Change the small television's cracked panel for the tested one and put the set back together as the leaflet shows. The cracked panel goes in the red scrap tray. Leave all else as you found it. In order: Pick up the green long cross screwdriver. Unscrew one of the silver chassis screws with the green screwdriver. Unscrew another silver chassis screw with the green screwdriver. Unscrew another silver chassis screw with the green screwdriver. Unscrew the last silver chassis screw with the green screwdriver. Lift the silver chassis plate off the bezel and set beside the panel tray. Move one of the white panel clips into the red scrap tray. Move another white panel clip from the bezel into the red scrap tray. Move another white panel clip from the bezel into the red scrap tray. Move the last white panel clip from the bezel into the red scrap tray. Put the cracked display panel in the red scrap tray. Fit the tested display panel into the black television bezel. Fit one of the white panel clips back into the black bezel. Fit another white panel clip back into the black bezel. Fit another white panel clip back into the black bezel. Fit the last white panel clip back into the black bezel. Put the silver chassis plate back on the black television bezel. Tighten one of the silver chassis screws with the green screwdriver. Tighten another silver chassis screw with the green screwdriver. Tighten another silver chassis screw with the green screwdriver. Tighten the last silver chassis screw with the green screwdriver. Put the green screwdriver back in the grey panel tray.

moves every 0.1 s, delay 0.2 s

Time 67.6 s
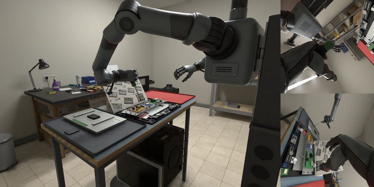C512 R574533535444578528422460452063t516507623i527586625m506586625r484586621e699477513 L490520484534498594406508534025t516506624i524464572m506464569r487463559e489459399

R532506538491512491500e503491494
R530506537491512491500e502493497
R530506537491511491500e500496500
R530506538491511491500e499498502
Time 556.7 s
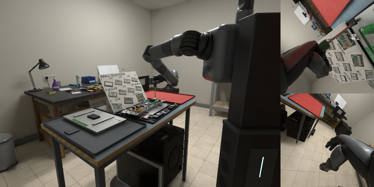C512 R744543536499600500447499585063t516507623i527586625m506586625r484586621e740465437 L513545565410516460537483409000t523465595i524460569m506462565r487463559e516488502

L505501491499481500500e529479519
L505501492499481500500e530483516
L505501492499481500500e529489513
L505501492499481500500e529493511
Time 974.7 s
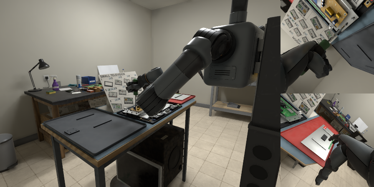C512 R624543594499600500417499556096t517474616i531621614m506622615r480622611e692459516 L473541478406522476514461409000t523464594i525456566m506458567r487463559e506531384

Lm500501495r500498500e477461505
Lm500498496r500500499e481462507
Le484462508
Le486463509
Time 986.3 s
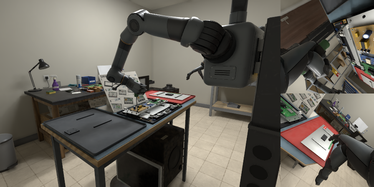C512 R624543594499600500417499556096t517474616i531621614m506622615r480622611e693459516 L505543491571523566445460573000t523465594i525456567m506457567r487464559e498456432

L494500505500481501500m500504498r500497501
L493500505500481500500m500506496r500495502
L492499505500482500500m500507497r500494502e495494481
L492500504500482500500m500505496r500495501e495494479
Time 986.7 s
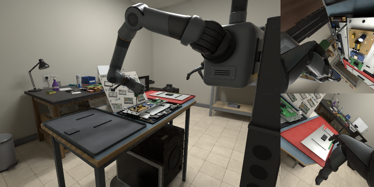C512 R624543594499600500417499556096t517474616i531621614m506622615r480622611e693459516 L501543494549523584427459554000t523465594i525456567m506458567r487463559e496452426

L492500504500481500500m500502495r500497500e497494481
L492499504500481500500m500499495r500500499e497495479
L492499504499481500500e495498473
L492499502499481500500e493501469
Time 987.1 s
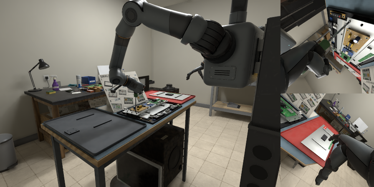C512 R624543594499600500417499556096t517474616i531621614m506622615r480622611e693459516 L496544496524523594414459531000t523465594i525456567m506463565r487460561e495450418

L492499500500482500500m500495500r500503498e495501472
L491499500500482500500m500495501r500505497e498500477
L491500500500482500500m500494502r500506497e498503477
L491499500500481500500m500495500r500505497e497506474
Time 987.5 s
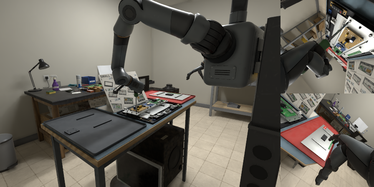C512 R624543594499600500417499556096t517474616i531621614m506622615r480622611e693459516 L492543497496523597409460506000t523465594i525456567m506461566r487461560e492450406

L491500499500481500500m500497497e498507475
L492500498500482500500m500501496r500502498e498508478
L492500498500482500500m500505497r500498500
L492500497500481500500m500506497r500496501
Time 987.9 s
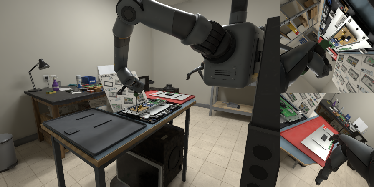C512 R624543594499600500417499556096t517474616i531621614m506622615r480622611e693459516 L486543497469523592411460480000t523465594i525456567m506456567r487464559e491452395

L493500496500482500500m500507497r500495502
L494499496500485500500m500506496r500495501
L496499496500487500500m500503495r500497500e499524478
L497499496500489500500m500500495r500499499e500524481
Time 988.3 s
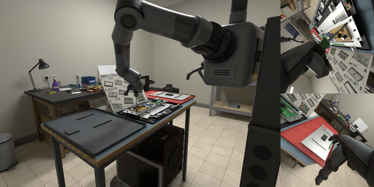C512 R624543594499600500417499556096t517474616i531621614m506622615r480622611e693459516 L482543495445523580420460456000t523465594i525456567m506462566r487461560e490459385

L496499497501489500500e501521485
L496500497501489500500e500511494
L494500497500489501500m500496500r500502499e499500502
L494500496500487501500m500495501r500504498
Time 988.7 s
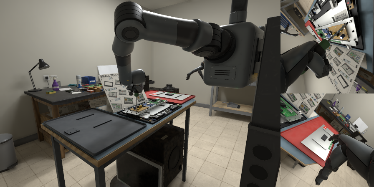C512 R624543594499600500417499556096t517474616i531621614m506622615r480622611e693459516 L480543493432524569428460443000t523465594i525456567m506463565r487460560e490469376

L494500495501483501500m500494502r500506497
L495500494501481501500m500495500r500506497
L496500492500481500500m500497498
L496500491500481500500m500500495r500503497
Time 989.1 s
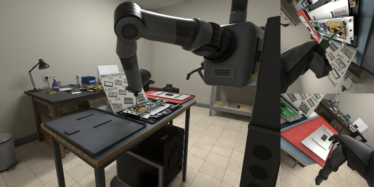C512 R624543594499600500417499556096t517474616i531621614m506622615r480622611e693459516 L477543491418523553442460429000t523465594i525456567m506458567r487463560e489468379

L496500492500481500500
L498500494500485500500m500504498r500498500e497499517
L500499497500492501500m500506496r500496501e499498511
Re499500500 Lm500507497r500495502
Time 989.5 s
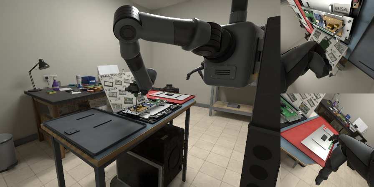C512 R624543594499600500417499556096t517474616i531621614m506622615r480622611e693459516 L474544486407524529464460416000t523465594i525456567m506457567r487464559e488468385

Lm500505496r500495501
Lm500502495
Lm500499494r500498499
L499500499500496499500
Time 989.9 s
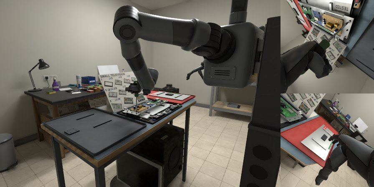C512 R624543594499600500417499556096t517474616i531621614m506622615r480622611e692459516 L475543485406523525468460415000t523465594i525456567m506462566r487460560e488468387

L499500496500488499500m500497499r500503499
L499499493500483500500m500495500r500505498
L499499490500481500500r500506497
L500499489500481500500m500495500r500506497
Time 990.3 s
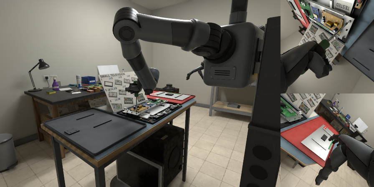C512 R624543594499600500417499556096t517474616i531621614m506622615r480622611e692459516 L474543484404524514477460411000t523465594i525456567m506461566r487461560e487468390

L500499490499481500500m500497498
L500499491499481500500m500498495r500503497
L500499492500481500500e500504522
L500499492500481500500m500503497r500498500
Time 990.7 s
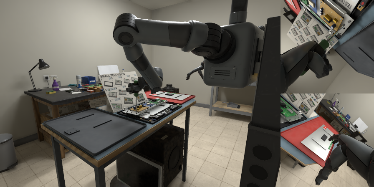C512 R624543594499600500417499556096t517474616i531621614m506622615r480622611e692459516 L474543478404524487503459409000t523465594i525456567m506457567r487464559e486471397

L501499492500481500500m500505496r500496501
L503500492500481500500r500495502
L503500492500481500500m500505496r500495501
L503500492500481500500m500502494
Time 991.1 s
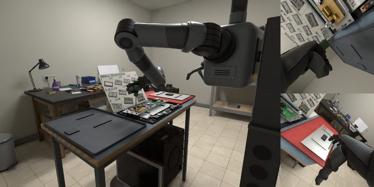C512 R624543594499600500417499556096t517474616i531621614m506622615r480622611e692458516 L474543473411524460528459413000t523465594i525456567m506460566r487462560e486473405

L504500493500481500500m500500493r500499499
L505500494500481500500e503507517
L505499494500481500500m500497499r500503499e504498519
L505498494500481500500m500496499r500504498e505492519
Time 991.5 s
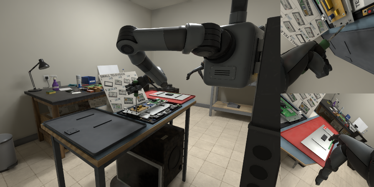C512 R624543594499600500417499556096t517474616i531621614m506622615r480622611e692459516 L477543469427524436552459425000t523465594i525456567m506462565r487460560e487477412

L505500494500481500500m500495500r500505497e506490520
L507500494500481500500m500496499r500505497e507491520
L508500494501481500500m500497498r500504497e508488520
L508501494500482500500m500498496r500503497e509487519
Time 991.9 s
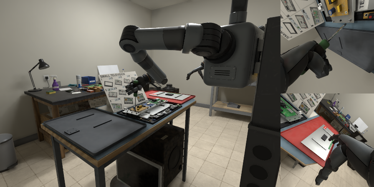C512 R624543594499600500417499556096t517474616i531621614m506622615r480622611e692459516 L480543466448523418571459443000t523465594i525456567m506459567r487463560e489476421

L508499497500482500500e509487518
L508499497501481500500e509489517
L508499497501481500500m500502496r500498500e509490515
L508499497500481499500m500503495r500496501e508492513
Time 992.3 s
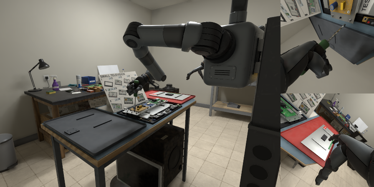C512 R624543594499600500417499556096t517474616i531621614m506622615r480622611e692458516 L485543463472523407585460465000t523465594i525456567m506458567r487464559e493470429

L508499497500481499500r500495501e508494512
L508500498501482500500e508495511
L509500500501482500500m500502493e507497510
L509499501500481500500m500500492r500499499e507497510
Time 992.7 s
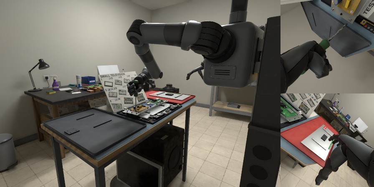C512 R624543594499600500417499556096t517474616i531621614m506622615r480622611e692458516 L489543462500523403591459491000t523465594i525456567m506460566r487461560e497467435

L509499501500481500500e507497510
L509500501500482500500m500498499r500502499e506498508
L509500501501482500500m500497498r500503499e505498507
L509501501501481500500m500496499r500505498e504499506
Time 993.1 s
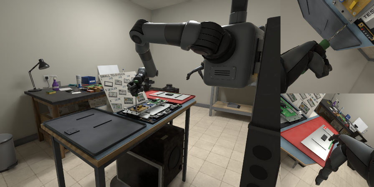C512 R624543594499600500417499556096t517474616i531621614m506622615r480622611e692459516 L494543462528523407590460517000t523465594i525456567m506461566r487461560e500465440

L508501503500481500500m500497498e504501506
L507501503500483500500m500497497r500504497e504502505
L506501503500486500500m500498496e503501503
L505499503500489500500e502500502
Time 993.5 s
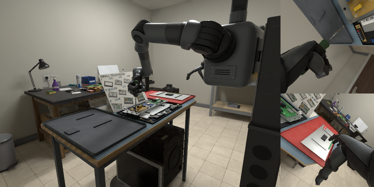C512 R624543594499600500417499556096t517474616i531621614m506622615r480622611e692458516 L499543464552523418582460541000t523465594i525456567m506460567r487463560e502465443

L504499502500491500500e501499501
L502501500501494500500
hold
L500500500
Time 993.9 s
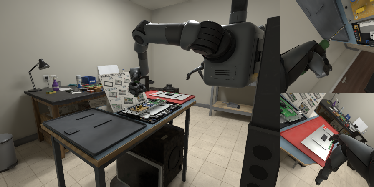C512 R624543594499600500417499556096t517474616i531621614m506622615r480622611e692458516 L502543465565523427574460554000t523465594i525456567m506460566r487463559e503466444

hold
hold
L500500499501501500500
L500500499501502500500
L499500500502502500500
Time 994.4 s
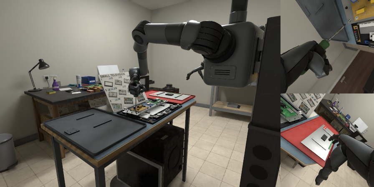C512 R624543594499600500417499556096t517474616i531621614m506622615r480622611e692458516 L502544466565524428574459554000t523465594i525456567m506460566r487463559e502466444

L499500501503503499500
L499500501503503499500
L499501501502502500500
L500501500502502500500
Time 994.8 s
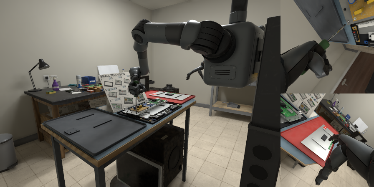C512 R624543594499600500417499556096t517474616i531621614m506622615r480622611e692458516 L501544466563525426575457550000t523465594i525456567m506460566r487464559e502465443

hold
L500500500501501500500
hold
hold
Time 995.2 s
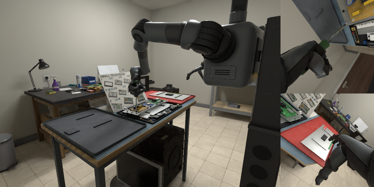C512 R624543594499600500417499556096t517474616i531621614m506622615r480622611e692458516 L501544466561526425576455547000t523465594i525456567m506460566r487464559e502464442

L500501500
L501502501
L501503501499500500500
L500503501
L500502500
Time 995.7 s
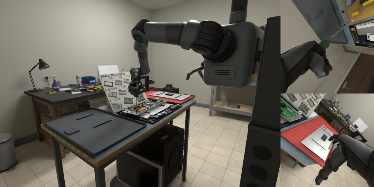C512 R624543594499600500417499556096t517474616i531621614m506622615r480622611e692458516 L501545466561527425576455546000t523465594i525456567m506460566r487464559e502465443

L500502500
hold
hold
hold
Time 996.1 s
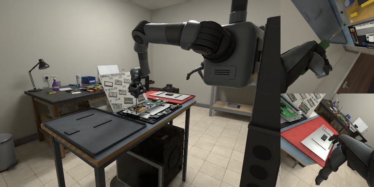C512 R624543594499600500417499556096t517474616i531621614m506622615r480622611e692458516 L501546466561526425576456547000t523465594i525456567m506460566r487464559e502466443

hold
L496501497500508500500
L493501495500516500500
L492501495500519500500
